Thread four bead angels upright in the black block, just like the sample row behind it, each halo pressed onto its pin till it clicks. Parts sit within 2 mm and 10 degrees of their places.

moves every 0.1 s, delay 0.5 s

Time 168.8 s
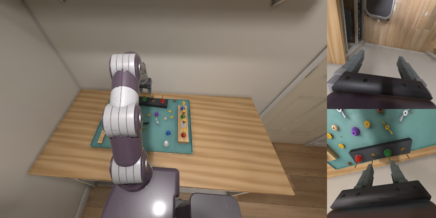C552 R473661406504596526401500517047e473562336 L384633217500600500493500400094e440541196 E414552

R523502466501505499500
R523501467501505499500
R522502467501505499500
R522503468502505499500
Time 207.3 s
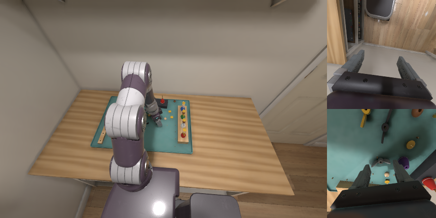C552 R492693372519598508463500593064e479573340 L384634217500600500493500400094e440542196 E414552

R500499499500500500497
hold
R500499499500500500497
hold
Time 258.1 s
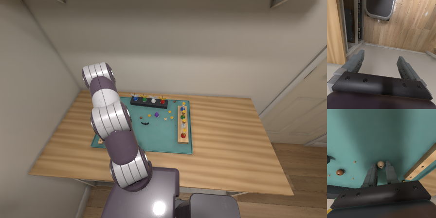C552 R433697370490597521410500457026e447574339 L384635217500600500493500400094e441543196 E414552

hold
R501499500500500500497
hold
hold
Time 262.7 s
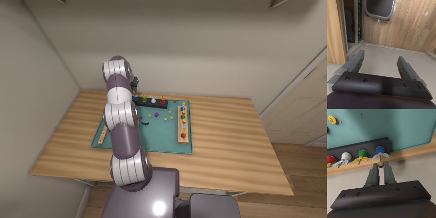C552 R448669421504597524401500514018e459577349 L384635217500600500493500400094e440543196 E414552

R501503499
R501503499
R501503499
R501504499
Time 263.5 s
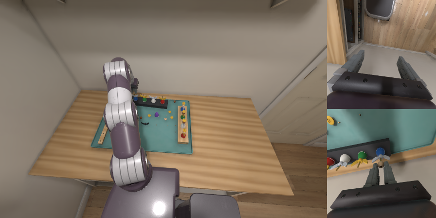C552 R448672421504597524401500514018e459579350 L384635217500600500493500400094e440543196 E414552

R501500499
R501500499
hold
hold
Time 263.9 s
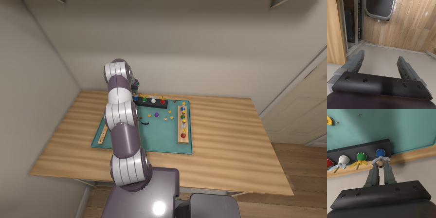C552 R448675421504597524401500514018e459581351 L384635217500600500493500400094e440543196 E414552

hold
R501499499500500501506
hold
hold
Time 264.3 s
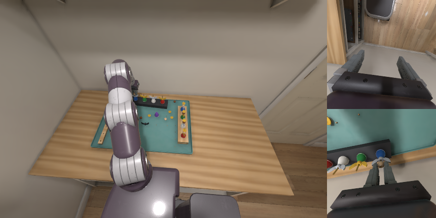C552 R448676421504597524401500514018e459581351 L384635217500600500493500400094e440543196 E414552

hold
hold
hold
R500494499
R500490498
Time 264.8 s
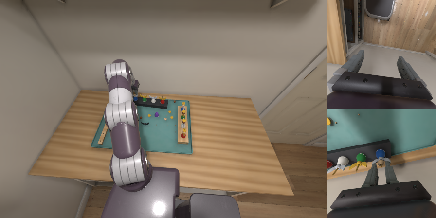C552 R448676421503597524401500514023e459581351 L384635217500600500493500400094e440543196 E414552

R501486498
R501484497500500500505
R502484493500499500500
R504486488500498500500
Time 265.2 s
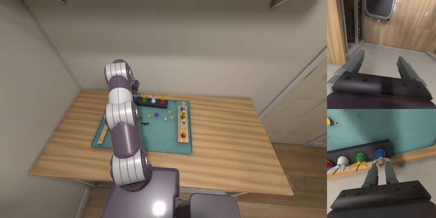C552 R448675421503597524401500514024e459581351 L384635217500600500493500400094e440543196 E414552

R507493481500497500500
R508500475500496500500
R509503471500495500500
R510504468500494500500
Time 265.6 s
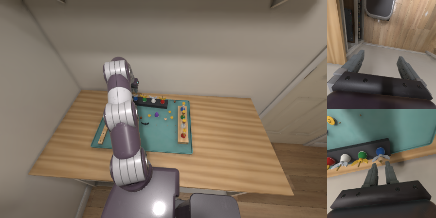C552 R448669421503597524401500513029e459576348 L384635217500600500493500400094e440543196 E414552

R511506467499493500500
R512507466499492500500
R513507466499492500500
R512508467499493500500
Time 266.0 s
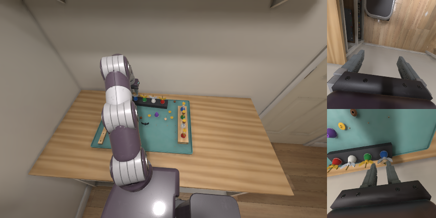C552 R451668412502597525400500508029e461568343 L384635217500600500493500400094e440543196 E414552

R510513472500494500500
R508517477500495500500
R505519484499497500500
R503521490
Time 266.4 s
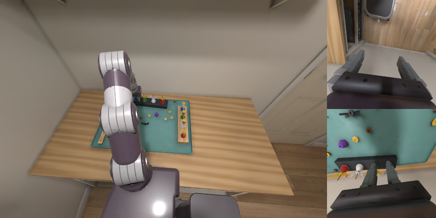C552 R456671397499597525400500496029e465562338 L384635217500600500493500400094e440543196 E414552

R502521494
R502518497
R501515499
R500513499
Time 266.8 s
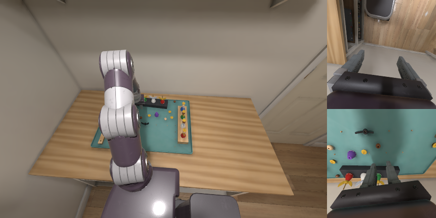C552 R460678386496597525401499488029e467563337 L384635217500600500493500400094e440543197 E414552

R500509499
R501506499
R501503499
hold
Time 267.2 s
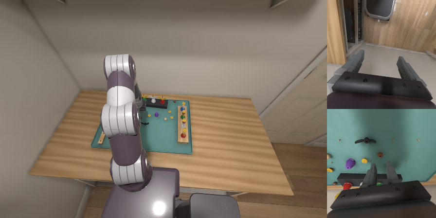C552 R460687384496597524401499487029e466569341 L384635217500600500493500400094e440543196 E414552

hold
hold
R500501499
R500504498
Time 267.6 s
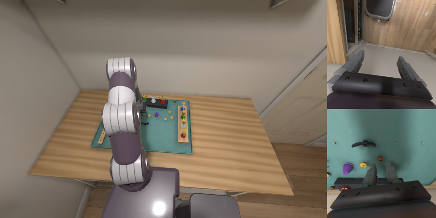C552 R460691384496597524401500487029e466571343 L384635217500600500493500400094e440543196 E414552

R500506498
R500507499
R500507499
R500506499
R500504500
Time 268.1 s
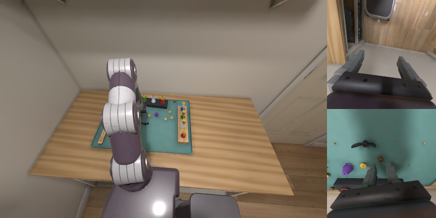C552 R460692384496597524401499487029e466572343 L384635217500600500493500400094e440543196 E414552

R501503499
R501501499
hold
R500499499
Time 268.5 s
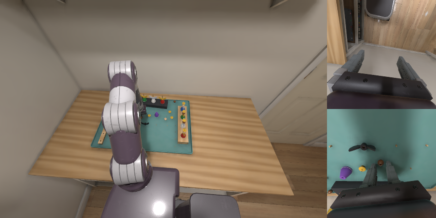C552 R460695384497597524401500487029e466575344 L384635217500600500493500400094e440543196 E414552

R500499499501499500497
hold
R501499499500500500497
hold
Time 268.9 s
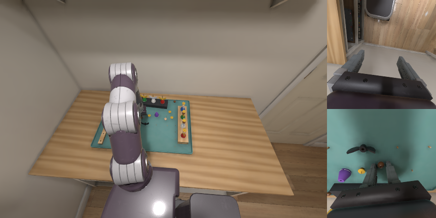C552 R460697384497597524401500487029e466577344 L384635217500600500493500400094e440543196 E414552

R500499499500500500497
R500499499
R500499499500500500497
hold
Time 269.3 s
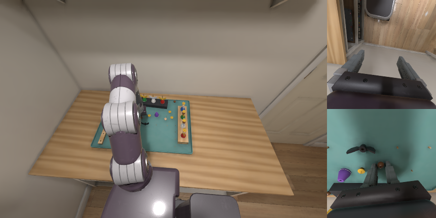C552 R460697384496597524401500487023e466577344 L384635217500600500493500400094e440543196 E414552

R501499499500500500497
hold
hold
hold
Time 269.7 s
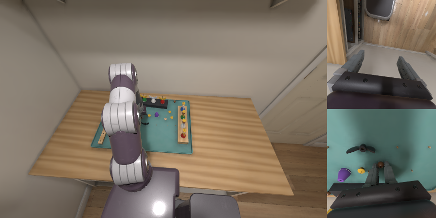C552 R460697384497597524401500487018e466577344 L384635217500600500493500400094e440543196 E414552

R500495499
R500491499
R500487499
R500485499
R501482499
R502479498
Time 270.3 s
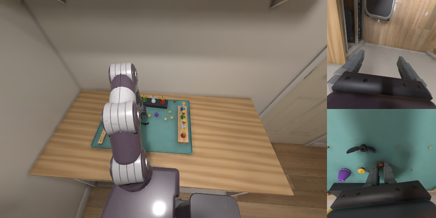C552 R460697384497597524401500487018e466576344 L384635217500600500493500400094e440543196 E414552

R501476499
R501473500
R501470501
R502468502500501500500
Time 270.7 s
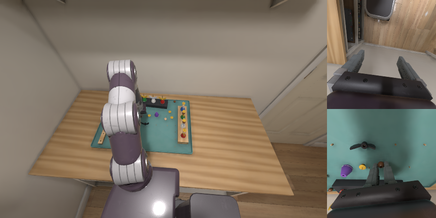C552 R460691384496597524401500487018e466571342 L384635217500600500493500400094e440543196 E414552

R502467507500503500500
R502469514500505500500
R503476523500507500500
R504484530499509500500
